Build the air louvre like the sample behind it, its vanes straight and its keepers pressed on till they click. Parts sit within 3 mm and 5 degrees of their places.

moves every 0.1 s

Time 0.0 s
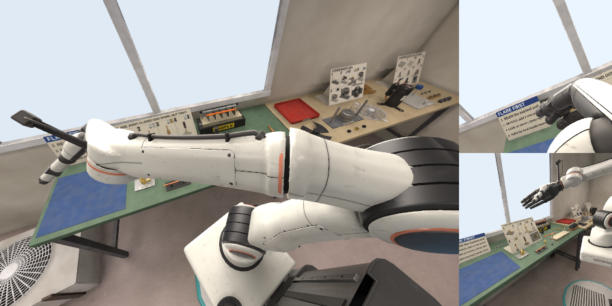C550 R391581318413547488490508599136t521485675i530648677m506649678r482650673l460647646e552539267 E461550

hold
B499498499
B495493496
B490485492
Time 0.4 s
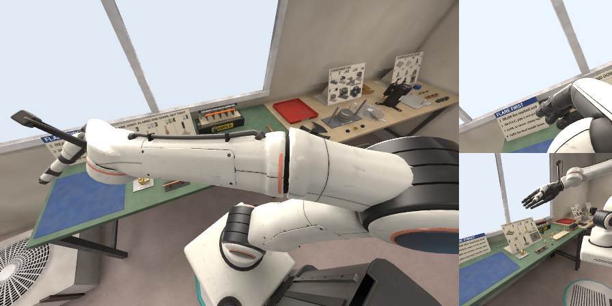C550 R391581318413548488490508599136t521485675i530648677m506649678r482650673l460647646e551539267 E461550

R503499500 B484478489
B480471485
R502499500 B475465481
B471459479
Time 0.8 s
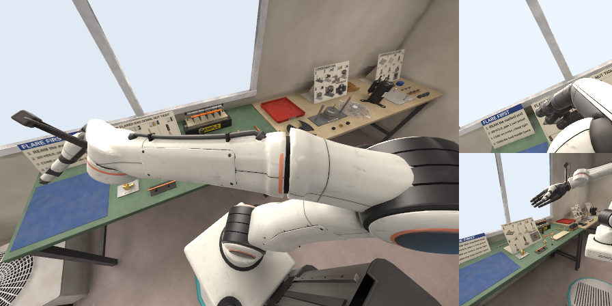C550 R391581318413548488491508599136t521485675i530648677m506649678r482650673l460647646e552539267 E461550

B468455477
B464450474
B461447471
B460445471
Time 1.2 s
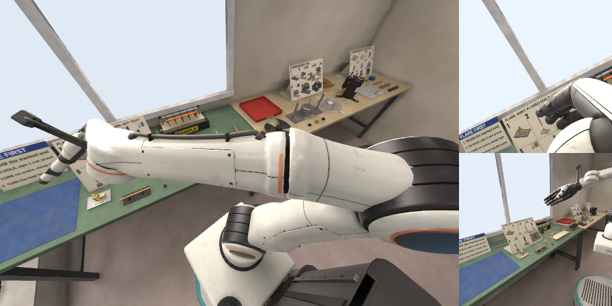C550 R391581318413548488490508599136t521485675i530648677m506649678r482650673l460647646e552539267 E461550

B460444470
B459442470
B459443470
B460445471
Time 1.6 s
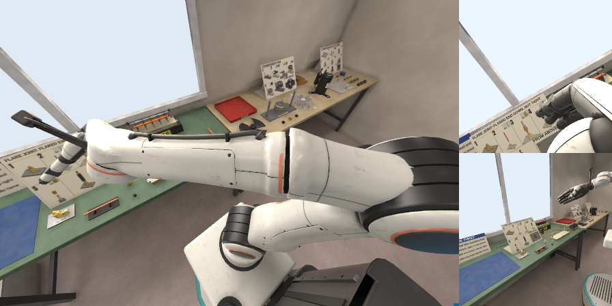C550 R391581318413547488490508599136t521485675i530648677m506649678r482650673l460647646e548539267 E461550

B462448472
B465450474
B468455476
B471460478
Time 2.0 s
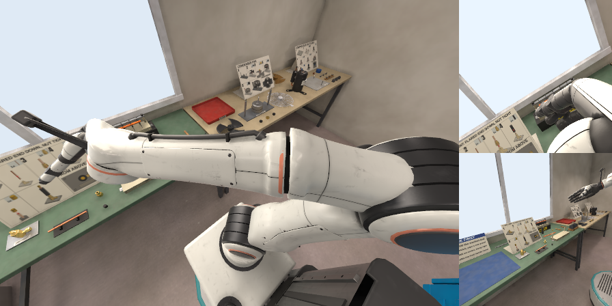C550 R391581318413547488490508599136t521485675i530648677m506649678r482650673l460647646e549539267 E461550

B475465481
B481472485
B485478489
B490486493
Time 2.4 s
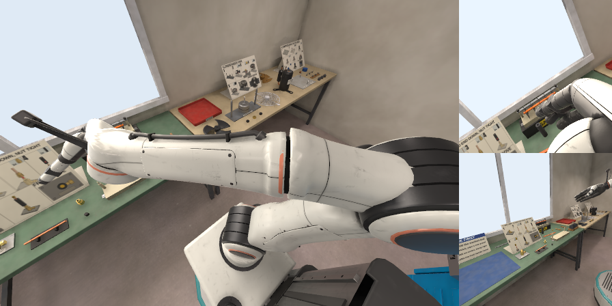C550 R391580318413547488490508599136t521485675i530648677m506649678r482650673l460647646e551539267 E461550

B495493496
hold
hold
hold
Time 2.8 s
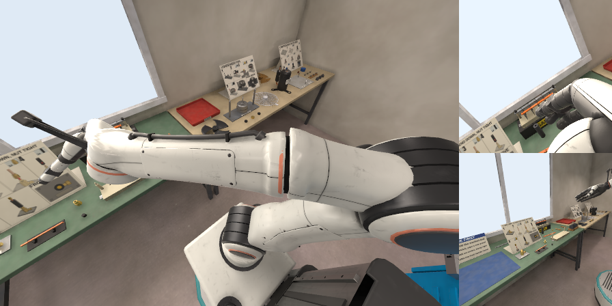C550 R391581318413548488490508599136t521485675i530648677m506649678r482650673l460647646e552539267 E461550

hold
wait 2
Ri501500500m501500500r500482502l500495503
Ri503500500m502500500r500445491l503462510
Ri503500500m503500500r502415453l509422491
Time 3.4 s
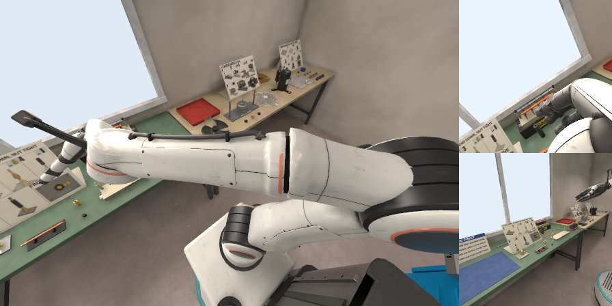C550 R391581318413547488490508599136t521485675i531648677m507649678r482622673l461633652e552539267 E461550

Rr504434430l510419448
Rr502472443l505456435
Rr501496475l501492455
Rl500502487
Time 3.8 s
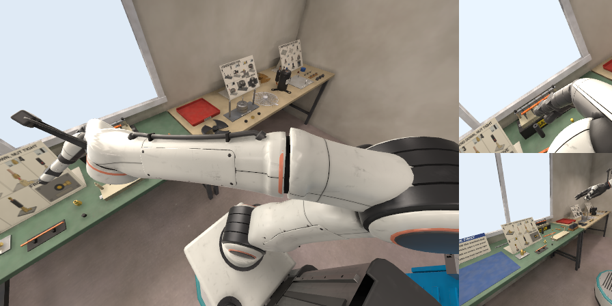C550 R391581318413548488491508599136t521484675i533648677m509649678r485556602l470553594e552539267 E461550

Rt500501500i501497501m500499500r500501493l501501494
R502506508503499495500t500506501i501490501m500493500
R503514517507498488500t500511501i500486501m500488500
R504520525510496482500t500515501i500489500m500488500
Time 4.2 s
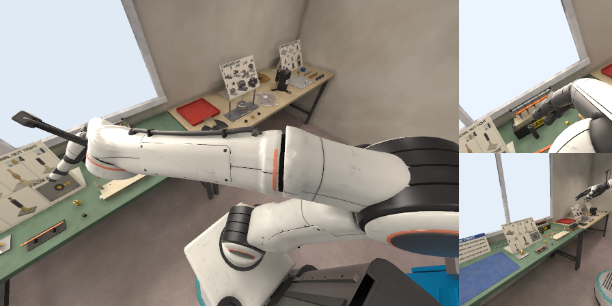C550 R392584321417555489489504599127t522491676i534637678m509642678r486557594l470555584e549538267 E461550

R506523529511495479500t500513500i500490499m500488500
R508526531512494477500t500512500i500489500m500488500
R509529531512492476500t500513500i500489500m500488500
R511530531511491475500t500513500i500487500m500488500
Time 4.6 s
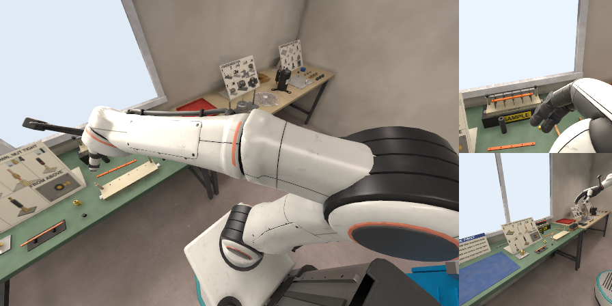C550 R396597334442581493478493597094t522509677i534623678m509625678r486557594l470555584e538533266 E461550

R513529529509489475500t500511500i500489500m500488500
R515528526507487476500t500510500i500488500m500488500
R516528524505485477500t500509500i500488500m500488500
R516527523504483477500t500509500i500488500m500488500
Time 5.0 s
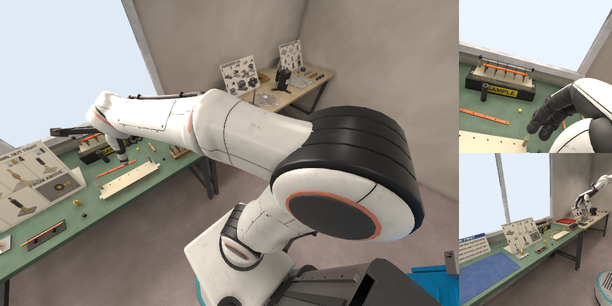C550 R404611346475597493457495590064t522523677i534606678m509609678r486557594l470555584e525530270 E461550

R516525522503481479500t500509500i500488500m500488500
R517524521502480481500t500509500i500488500m500488500
R517523521500478483500t500510500i500487500m500488500
R516522520499476485500t500510500i500493500m500488500
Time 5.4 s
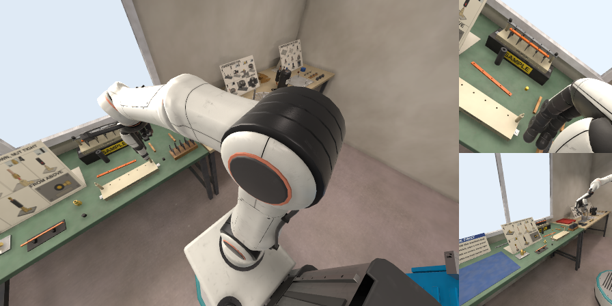C550 R411620353504600492436508576039t522533677i534592678m509595678r486557594l470555584e513529277 E461550

R515521520498475488500t500511500i500494500m500495500
R514519520498474490500t500511500m500495500
R512518521498473492500t500507498i499493498m500495498r500500498l500500499
R511517522498472495500t500501500i500499500m500497500r500500499l500500501
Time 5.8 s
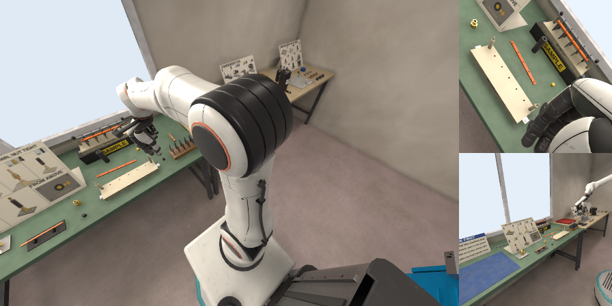C550 R419630363526597495413525541015t522548676i533583678m509584678r486557594l470555584e504530287 E461550

R510517524498472498500t500503499i500499499m500499499l500500501
R508516525498471501500t501513497i499495499m500495498r500501497l501501498
R506516526499471504500t500501500i500501500m500501500r500500501l501500500
R504515529501471507500t500501500i500500501m500499500r501500500l501500500
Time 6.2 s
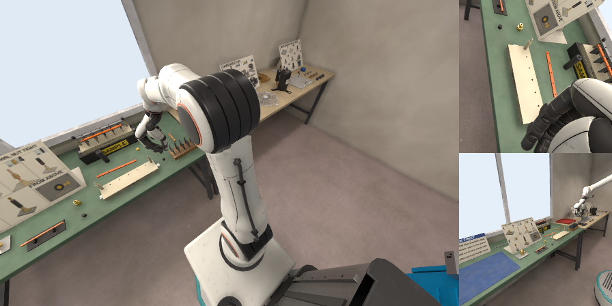C550 R422638375525597505403525500004t522555674i533580677m509581676r486557592l470556583e497534299 E461550

R502514531503471510500t499494502i501504501m500503502r500500502l500500501
R501512533505472512500
R501511534507474514500
R500510535508475515500
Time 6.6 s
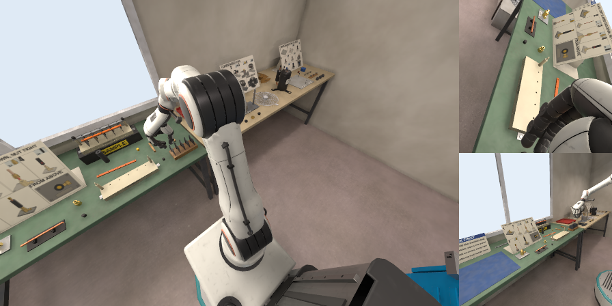C550 R421643389504598518409511461013t521549676i534584678m509584678r486557594l470556584e494539311 E461550

R499509534509477515500
R499507528508483513500
R500505519506489509500
R500502509503494505500
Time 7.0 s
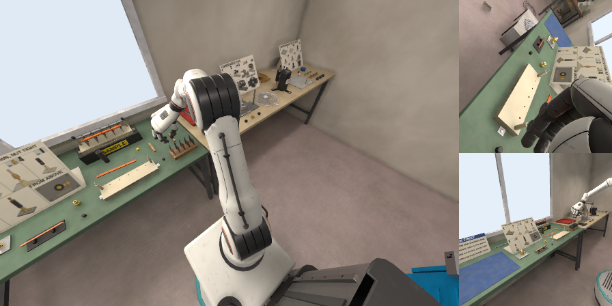C550 R419647402480594526421500438013t521549676i534584678m509584678r486557594l470556584e493544322 E461550

hold
hold
hold
R501499499
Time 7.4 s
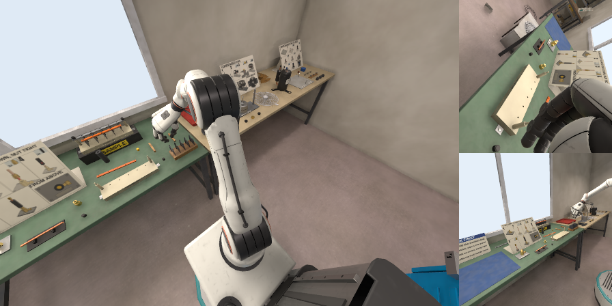C550 R419647403478594527423499437013t521549676i534584678m509584678r486557594l470556584e493545323 E461550

hold
R502498498
hold
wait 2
E503500
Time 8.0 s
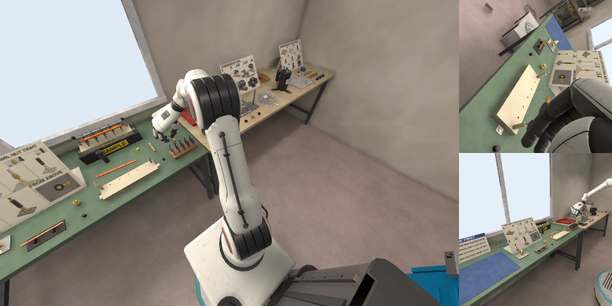C550 R419646402478594527422500437013t521549676i534584678m509584678r486557594l470556584e494544322 E461550

E519499
E547499
E582498
E612497
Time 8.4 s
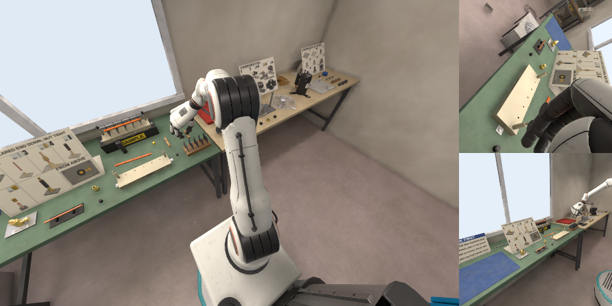C550 R439647410481594529416500446013t521549676i534584678m509584678r486557594l470556584e504545322 E468550

E633496
E640495
E633496
E612496
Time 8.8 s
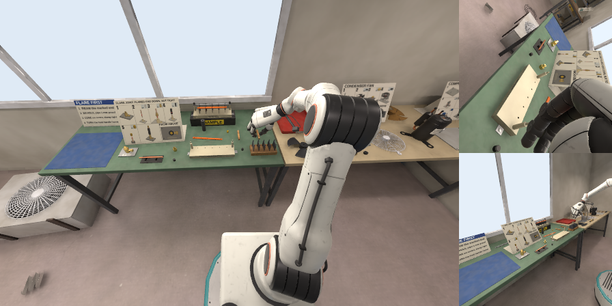C549 R557647412502594535400500506013t521549676i534584678m509584678r486557594l470556584e558545303 E504548

E580498
hold
hold
hold
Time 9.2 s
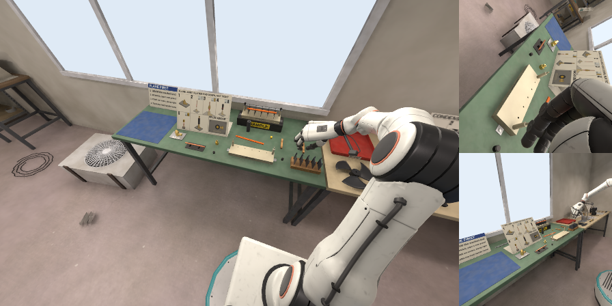C548 R603647390511594533405500532013t521549676i534584678m509584678r486557594l470556584e576545285 E519548

hold
hold
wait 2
R500495507500499500500
R500491516
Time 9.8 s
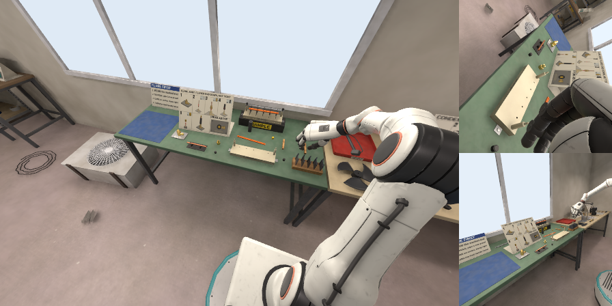C548 R606646391511594533405500532013t521549676i534584678m509584678r486557594l470556584e577546285 E520548

R499489523501499499500
R499490524501499499500
R499495518501499500500
R499500511
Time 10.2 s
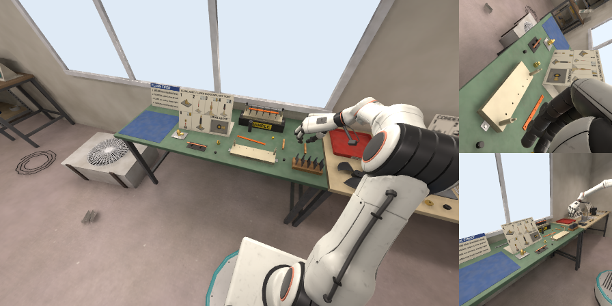C548 R605644400511594533405500531013t521549676i534584678m509584678r486557594l470556584e578550290 E520548

R500501504
R500500500
hold
hold
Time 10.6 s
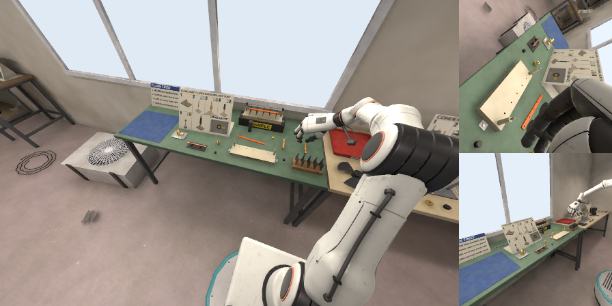C548 R605644401511594534405500531013t521549676i534584678m509584678r486557594l470556584e578551291 E520548

R500501499
R500508499e500508500
R500516499e500517500
R500523499e500522501
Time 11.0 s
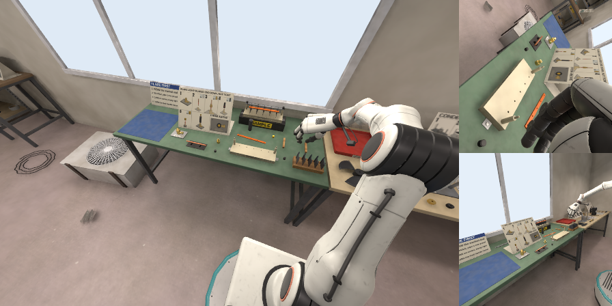C548 R605645401511593534405500531013t521549676i534584678m509584678r486557594l470556584e578549291 E520548

R500524499e501522501
R500522499e500521501
R500519499e500520500
R500518499e500520500
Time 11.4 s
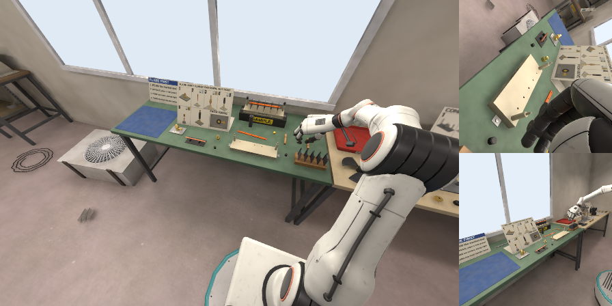C548 R605646401511593534405500531013t521549676i534584678m509584678r486557594l470556584e579550291 E520548

R500517499e500520500
R499512499e499519499
hold
hold
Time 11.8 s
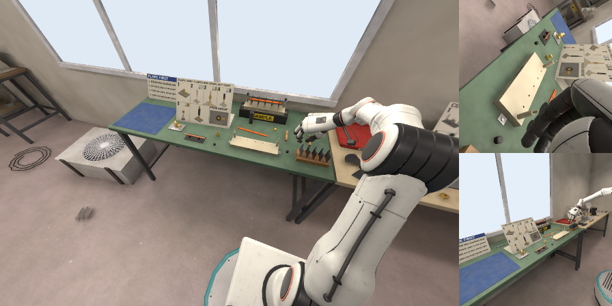C548 R605644401511593534405500531013t521549676i534584678m509584678r486557594l470556584e578550291 E520548

hold
hold
hold
R507508494
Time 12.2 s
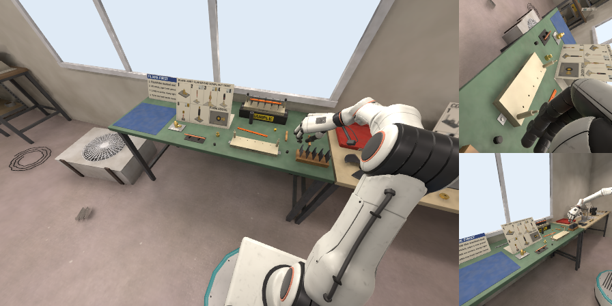C548 R605644401511593534405500531013t521549676i534584678m509584678r486557594l470556584e578550291 E520548

R512516490500499500500
R510520492
R504519496
R501518498
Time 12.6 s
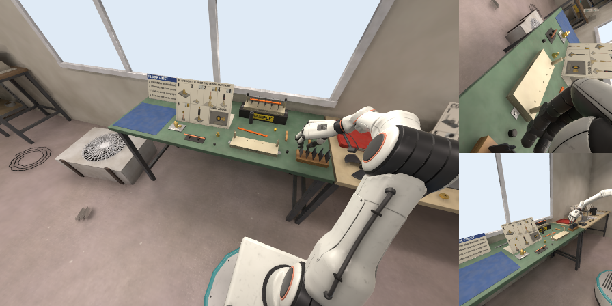C548 R609652399510593534405500530013t521549676i534584678m509584678r486557594l470556584e581552292 E520548

R499517499
R499516500
R499514499
R499508499
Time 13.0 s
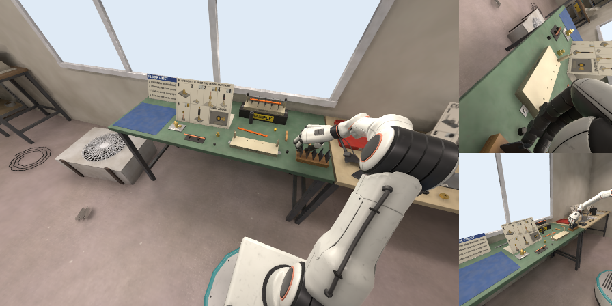C548 R608660399510594534405500530013t521549676i534584678m509584678r486557594l470556584e582554294 E520548

R499502499
hold
hold
Rt500502500i500498500m500497500
Rt500505500i500495500m500495500
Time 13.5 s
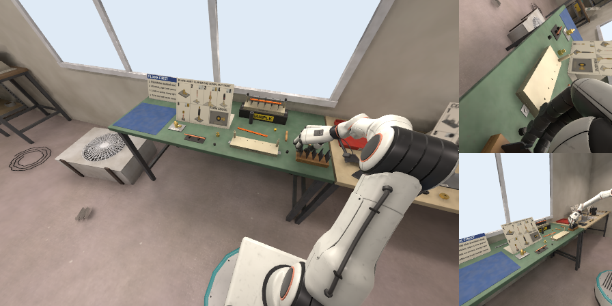C548 R608660399510593534405500530011t521550676i534583678m509582678r486557594l470556584e582555294 E520548

Rm500495500
Rt500504500i500495500m500495500
Rt500504500i500495500m500495500
Rt500504500i500495500m500495500
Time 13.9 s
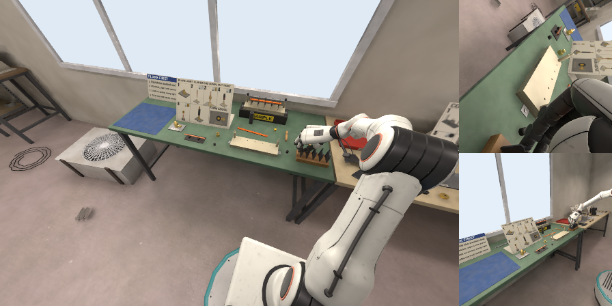C548 R608660399510594534405500530001t522555677i534577678m509577679r486557594l470556584e582555294 E520548

Rt500502499i499499499m500498499
Rt501508497i499497498m500496497r500500497l501500498
Rt501514495i498495498m500494496r500500496l501500496
Rt501514495i499494498r500500496l501501496
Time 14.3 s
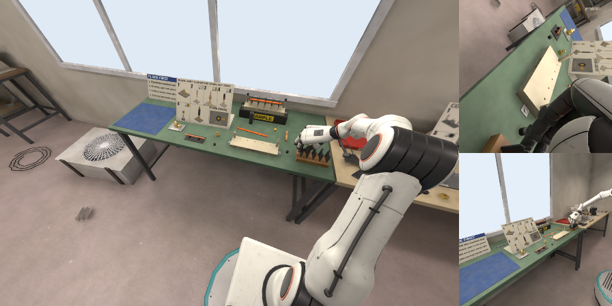C548 R608660399510594534405500530000t522556676i533576678m509576678r486557590l470556581e582555294 E520548

R500496499m499493497r500500496l501501496
R500485499t501514496i499494498r500500496l501501497
R499471500r500501496l500501497
R494458501r500501496l500501497
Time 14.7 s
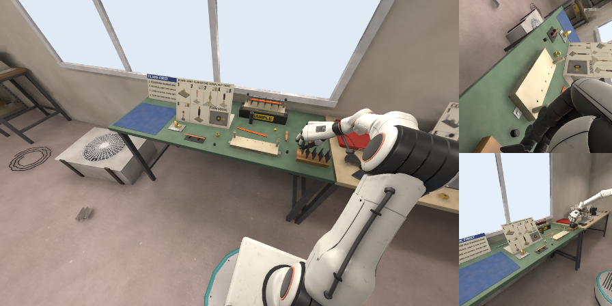C548 R608654399510593534405500530000t522557676i534576678m509576678r486557586l470557578e581553292 E520548

R486453503
R475456506t501513495m499492496r500501496l500501497
R466465509500500501500
R458476512
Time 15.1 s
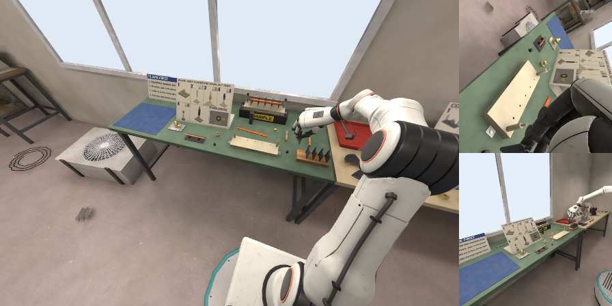C548 R599636402510593534405499530000t522557676i534576678m508576678r486559582l469559574e574547288 E520548

R453485514501500502500r499502498l500501498
R451493514
R451499513501501502500
R451505513
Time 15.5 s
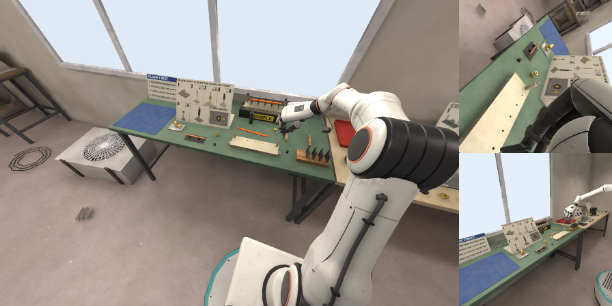C548 R575633409509594534405497531000t522556676i534575678m508576678r486560580l469560572e567545288 E520548

R452508513
R452510513501500502500
R453511513
R454512513502500502500
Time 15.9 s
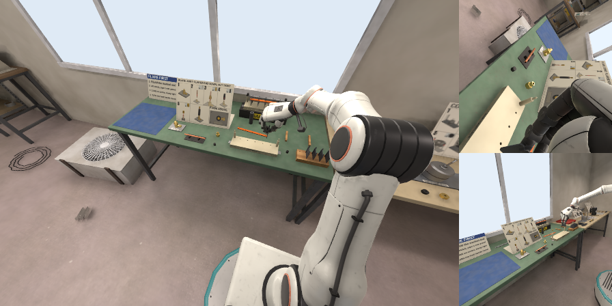C548 R555637415507594534405496532000t522556676i534575678m508576678r486560580l469560572e560545291 E520548

R455512513
R456513512501500502500
R458512511
R460512511502501502500
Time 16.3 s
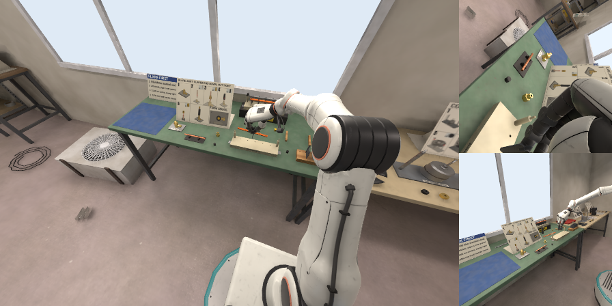C548 R536643421506594534405494532000t522556676i534575678m508576678r486560580l469560572e555548296 E520548

R462511511
R464511510
R467513509501500501500
R477515506
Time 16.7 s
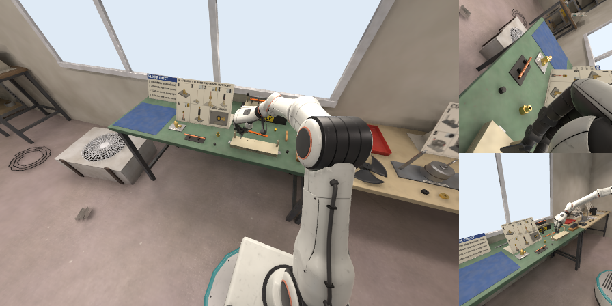C548 R521649426505594535406493533000t522556676i534575678m508576678r486560580l469560572e549551300 E520548

R488516503
R496509501502500501500
R499503499
hold
